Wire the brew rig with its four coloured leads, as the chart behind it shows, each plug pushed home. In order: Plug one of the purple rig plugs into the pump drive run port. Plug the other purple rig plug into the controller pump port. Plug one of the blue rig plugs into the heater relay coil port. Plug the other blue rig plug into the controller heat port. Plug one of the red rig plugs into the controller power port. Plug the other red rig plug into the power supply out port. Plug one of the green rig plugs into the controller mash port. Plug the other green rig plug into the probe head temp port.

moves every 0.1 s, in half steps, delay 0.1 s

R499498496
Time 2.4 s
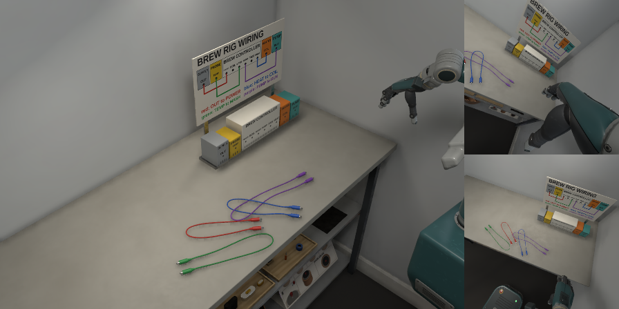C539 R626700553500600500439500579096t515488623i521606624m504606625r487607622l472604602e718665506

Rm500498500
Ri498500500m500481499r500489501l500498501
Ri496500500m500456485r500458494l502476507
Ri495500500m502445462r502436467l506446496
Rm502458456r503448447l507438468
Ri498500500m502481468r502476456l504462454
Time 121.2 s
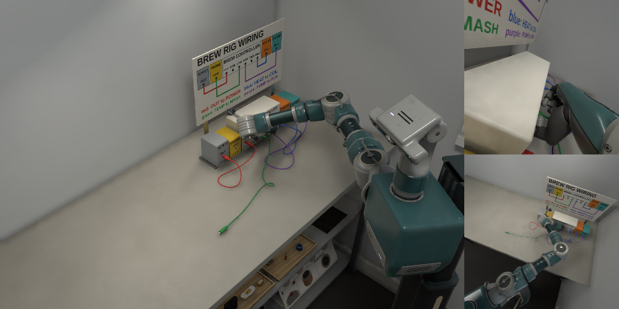C539 R528776631502593538568471568011t517529606i517565607m506543573r490541564l478540558e589715585

R549484409495458504500e604480499
R529494390493452504500l500499501
R495500378490448503500
R468504376490446503500
R450506379490446503500
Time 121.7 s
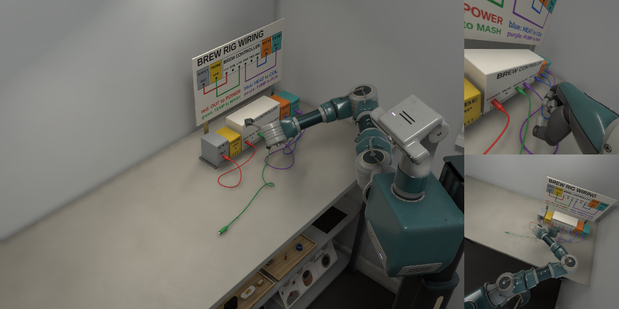C539 R535772608486594531541477588010t517529606i517565607m507543574r490541566l478539560e610710585

R443506384490446501500e484510503
R441506384490446501500
R441502384490446501500
R440500382489448499500
R441500384489448499500
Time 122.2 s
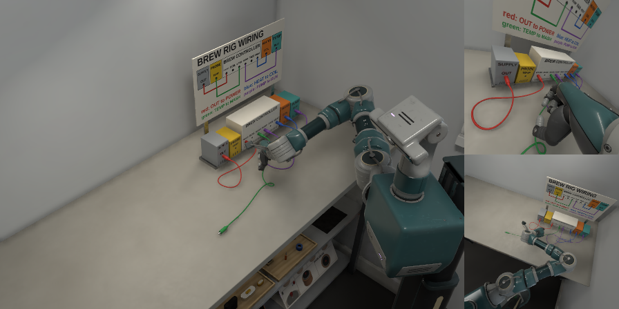C539 R521773578474596514496485599010t517529606i517565607m507543574r490541566l478539560e605712585

R441500384489446499500
R443502384489446499500
R443502386491448497500
R447506389492450496500
R451512396492454496500
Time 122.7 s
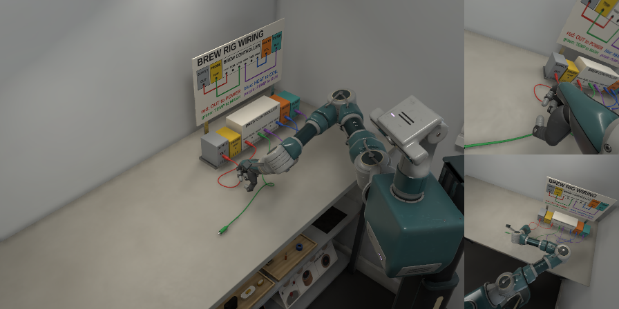C539 R504774545476597492448494585010t517529606i517565607m507543574r490541566l478539560e586716584

R461518408492458496500
R469520422495466497500
R478522436496474499500
R485524450497482499500e466506492
R489522464497490499500
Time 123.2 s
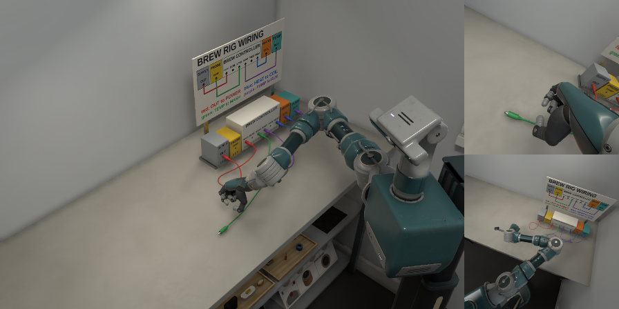C539 R496778526482597481426499567010t517529606i517565607m507543574r490541566l478539560e575720582

R494514475
hold
hold
hold
hold
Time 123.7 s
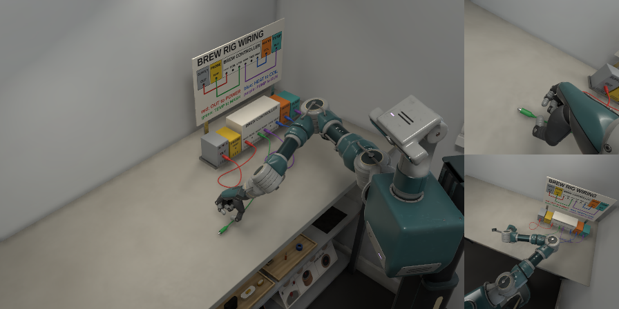C539 R494782520484597480423501564010t517529606i517565607m507543574r490541566l478539560e570721580

R492514488
R483530478
R481544472
R485546478
R493542485
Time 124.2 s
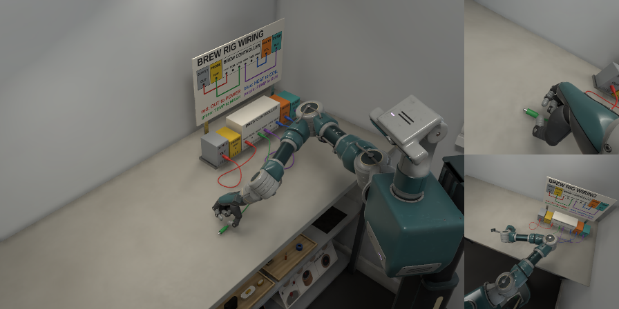C539 R491788517484597479423501564010t517529606i517565607m507543574r490541566l478539560e564725577

R498530494
R501514497501500502500
hold
R502502499
hold
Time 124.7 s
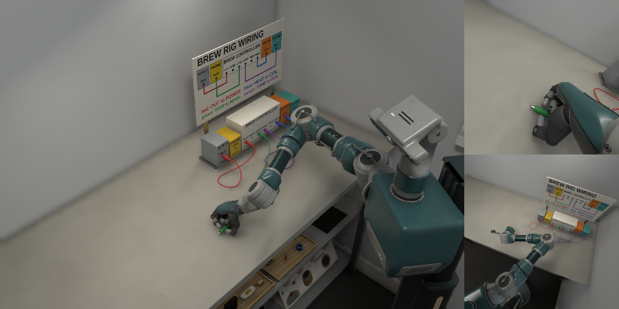C539 R490793516483596480423500564010t517529606i518565607m507543574r490541566l478539560e562726576

hold
Rt500504501i500495501
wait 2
Rt500503500i501495500
Ri501495500
Rt500502500i501495500
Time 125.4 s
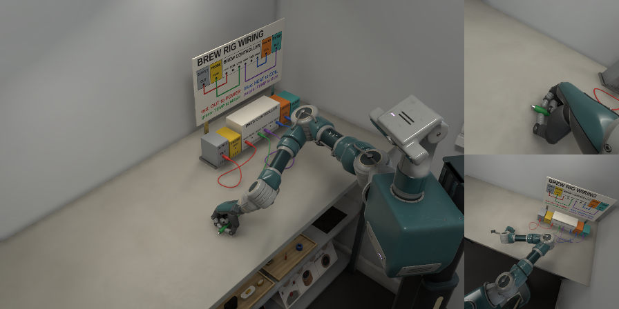C539 R490793516483596480423500564004t518533606i518560608m507543574r490541566l478539560e562726576

Rt500500499i500498499
Rt501506497i501494496m500500497r500500498l501501498
Rt501511494i502489493r500500497
Rt501512494i502489493m500500497l501501497
R503498497t501513494i502488494m500500497r500500497
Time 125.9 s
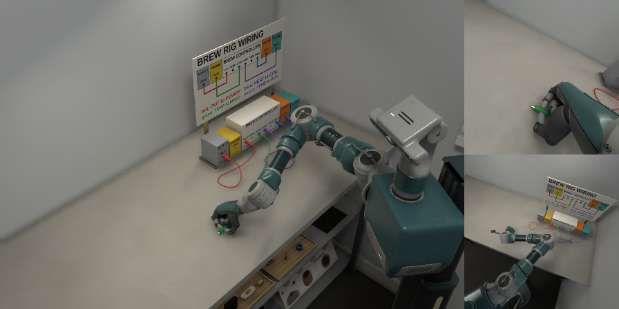C539 R490793516483596480423500564001t518534605i519557607m507543572r490541564l479539558e562726576

R504492499m500500497r500500497l500500498
R503482497i502488494m500500497l500500498
R501472497t502509496i500491495m500500497r500500497l500500498
R501464497t502505498i498495497m500500497l500501498
R501460497m500500497r500501497l500501498
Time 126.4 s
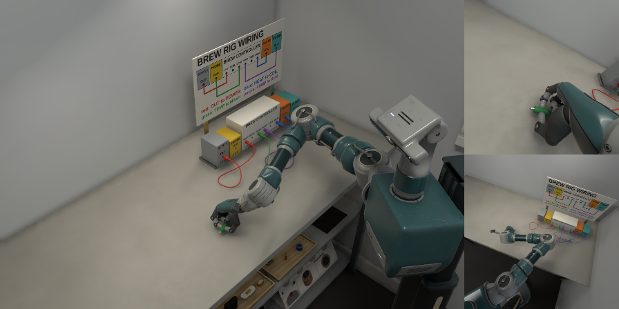C539 R490791516483597480423500564000t517535606i522556608m507543568r490541561l479540555e563725577

R502462499m500500497r500501497l500501498
R501466497l500501498
R502476499
Rm500501499r500501499l500501499
hold
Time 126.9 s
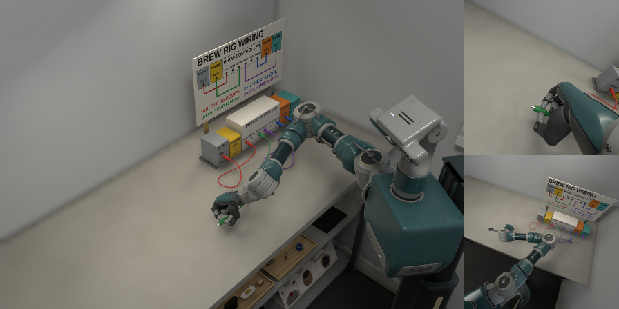C539 R490782516483597480423500564001t518534606i518557608m507543564r490541557l478541552e564723577

hold
R510498513500506500500
R518496530500514500500
R528496550500526500500
R532494561502536499500
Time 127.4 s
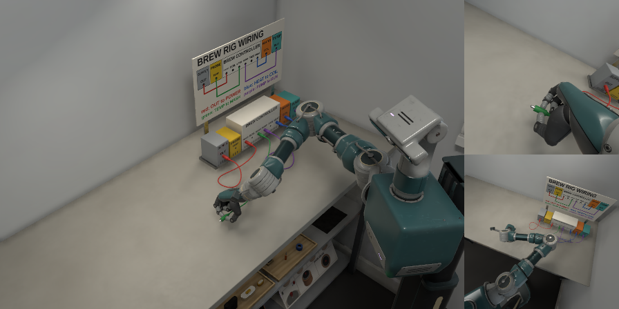C539 R492782520482596481427500568001t518534606i518557608m507544563r490542556l478542551e566722579

R538494574502548499500
R542494581502554499500i501494497m500501499r499501499
R545496584499556498500t501508496i502492496
R546494582499556498500t501509495i502491495
R545492582502558499500t501511494i502490494
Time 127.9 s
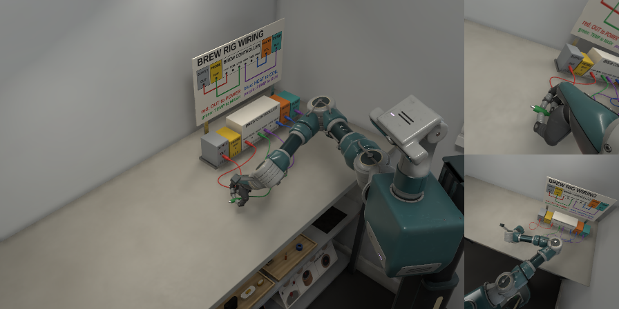C539 R502781540477597490463501593002t518534606i519557608m507545562r489543556l478542551e575720582

R542492581502558499500t501509495i501491495
R542494581501556497500t501510495i501490494
R545496582501556497500t501509496i501491495
R543496583502556499500t501505498i501494497l500500499
R539496584500558500500
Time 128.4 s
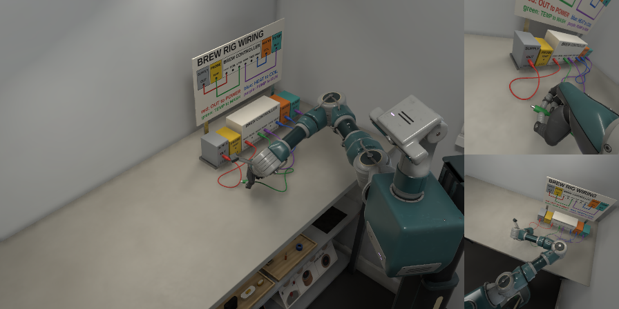C539 R513779564476597504517500599001t518535605i518557608m507545562r489543556l478542551e586716584

R535496585500558500500
R531498587499556498500t500505498l501500500
R522504583501552497500
R510508581502550499500
R501510569502540499500
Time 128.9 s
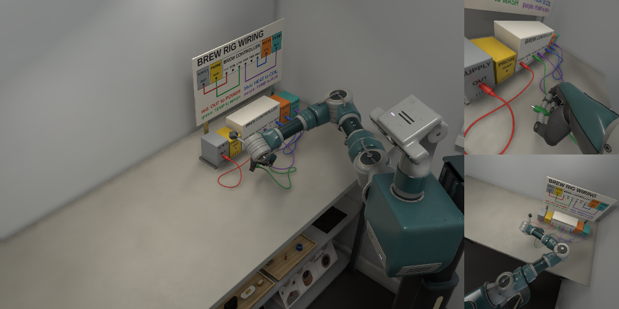C539 R520780584480597514557500582002t518534606i518557608m507545562r489543556l478542550e589715585

R494510556500530500500
R490508541500518500500
R488504529
hold
R499500503
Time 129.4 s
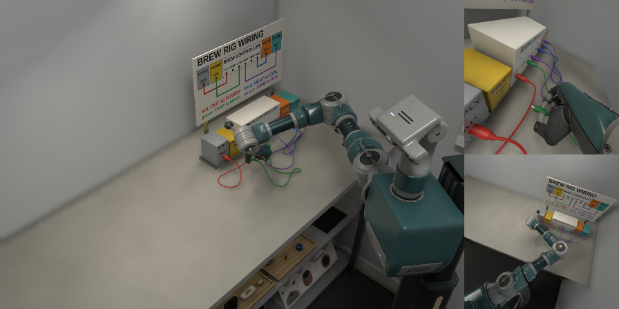C539 R517782597483597517572500570002t518534606i518557608m507545562r489543556l478542550e585716584

hold
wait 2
R490498509
R479498519500502500500
R471498528
R469498528
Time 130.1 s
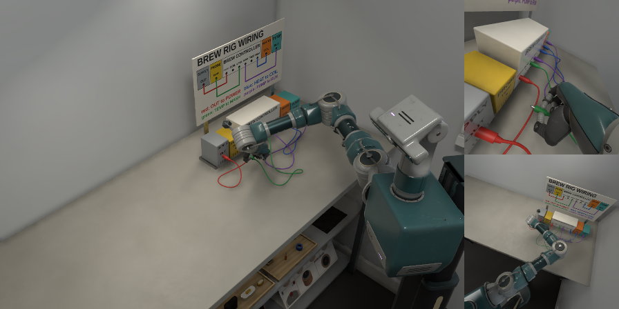C539 R515782599483597517572500570002t518534606i518557608m507545562r489543556l478542550e584717584

R471498528
R474498523
R479498519
R484498515
R490498509
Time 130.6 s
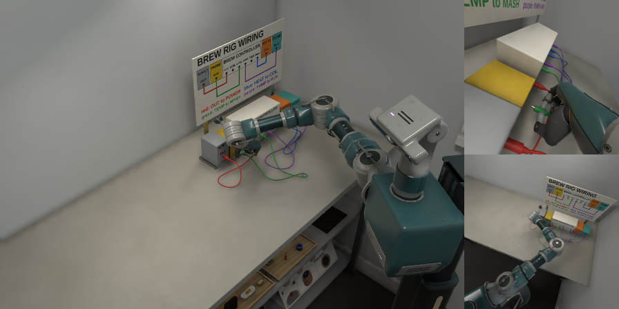C539 R507782606484597517572500569002t518534606i518557608m507545562r489543556l478542550e578719583

R494498506
R495498506
R495498506
R495498504
R495498504
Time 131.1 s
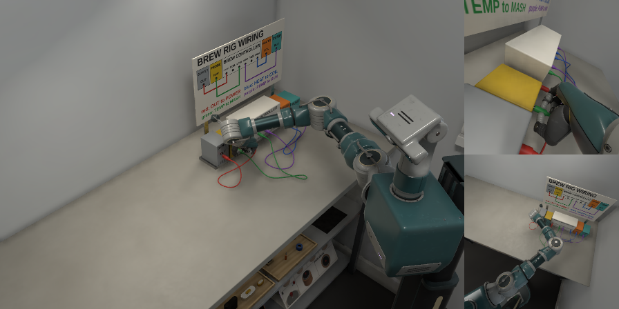C539 R505782608484597517572500569002t518534606i518557608m507545562r489543556l478542550e575720582

Rt501507497i502493496
Rt501508496i502491495
Rt501509495i502490494
Rt502510495i502488493
Rt502512494i502487492
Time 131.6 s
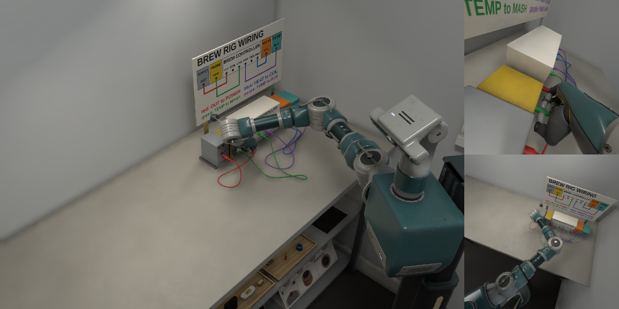C539 R505782609484597517572500569001t518535605i519557608m507545562r489543556l478542550e575720582

R498498501t503518490i504482488m500500501
R495498504t503520488i505480486
R491498505t503521488i504479485
R489498505
R490500507
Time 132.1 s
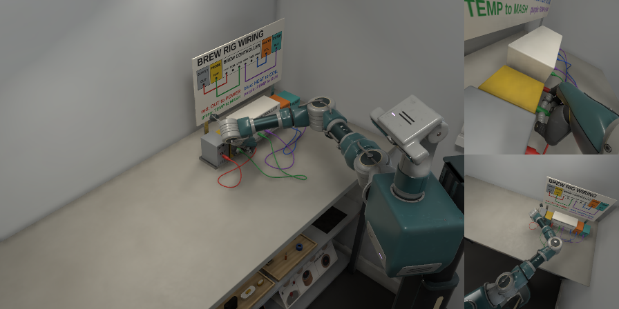C539 R504782609484597517572500569000t517536605i519556607m507545563r489543556l478542550e574720582

R490500507
R489500505
R488498508
hold
hold
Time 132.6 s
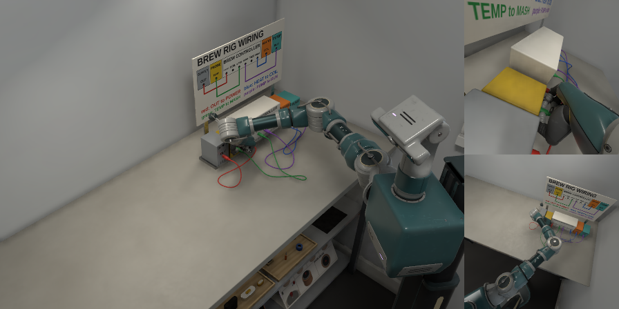C539 R503782610484597517572500569000t516536605i518557608m507545563r489543556l478542550e573721581

R489500505
hold
R493500504
R500500500
R504500499
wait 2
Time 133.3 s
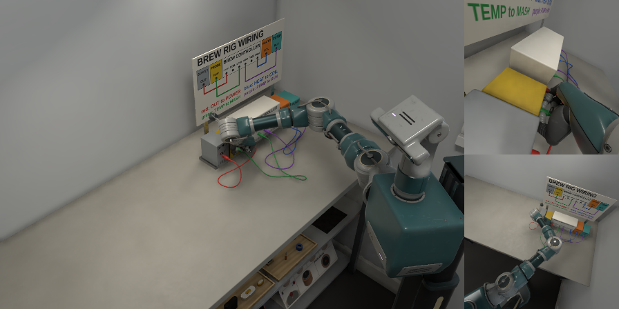C539 R503782610483597517572500569000t516536605i519557608m507545563r489543556l478542550e574720582

Rt503516491i503483490
Rt501506497i501494497
Rt500499500i499500500
R500500500t500499500i499501500
Rt500498500i500501499
Rt501497500i500502499
Rt500494501i499506500m500499502r500499501l500499501
Rt501493502i499507500m500499505r500499502l501497503
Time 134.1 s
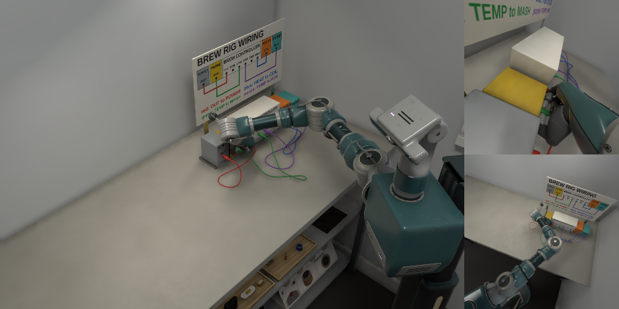C539 R503782611483597517572500569005t516533605i518560607m507545563r489543556l478542550e574720582

Rt501496501m500498507r500498506l500499504
Rt502500500i500502500m500499507r500499504l501498504
R503496497m500500506r501497504l501499505
R505486496i500499500r501498504l500500503
R508474493l500500503
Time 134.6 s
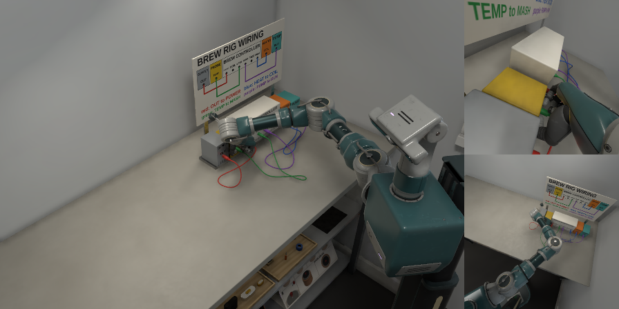C539 R503782611484597517572500569011t517528606i518566608m507543572r490540561l478539556e574720582

R517460486r500500502
R529452478503500501500r499501502l501499502
R546452467506498505500
R564458457509498508500r500501501
R580466446509496510500r500501501
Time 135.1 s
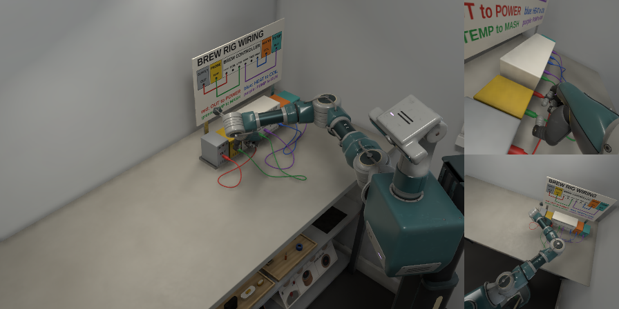C539 R510772606481596520571500570010t518529606i517565608m507544574r490540565l479539559e585716584

R588474441510496512500
R585480444509498510500
R575482452507498508500e567484500
R563488461506498506500e553488496
R553492469
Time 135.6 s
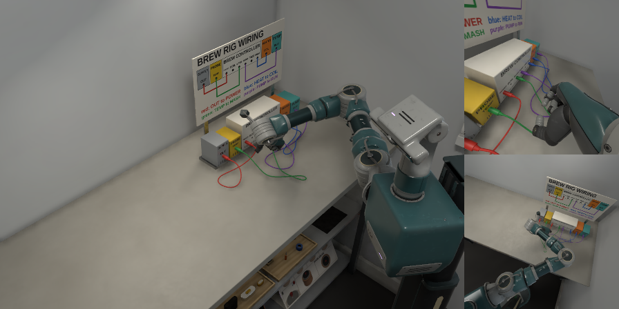C539 R528766594473593527570500572010t518529606i517565608m507544574r490540566l479539560e600710585

R542494474503500501500
R529494478
R517498486
hold
hold
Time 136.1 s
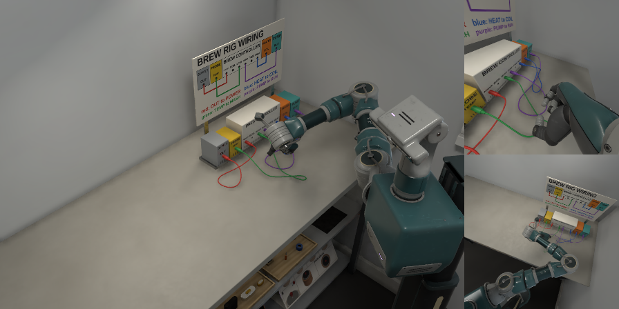C539 R537765588471591529569500572010t518529606i517565608m507544574r490540566l479539560e608708585

hold
hold
hold
hold
hold
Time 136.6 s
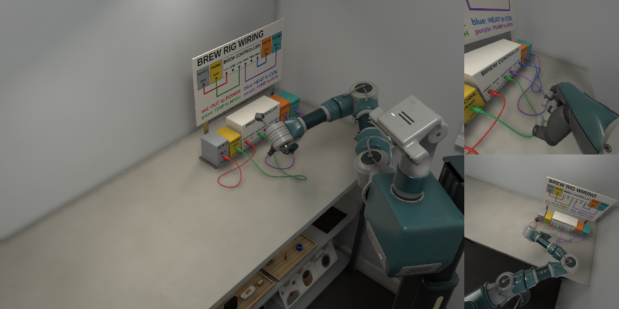C539 R537765588471591528569500572010t518529606i517565608m507544574r490540566l479539560e608708585

hold
hold
hold
hold
hold
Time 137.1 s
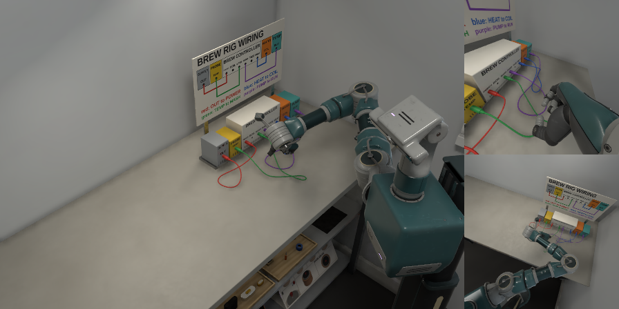C539 R537765588471591528569500572010t518529606i517565608m507544574r490540566l479539560e608708585

done
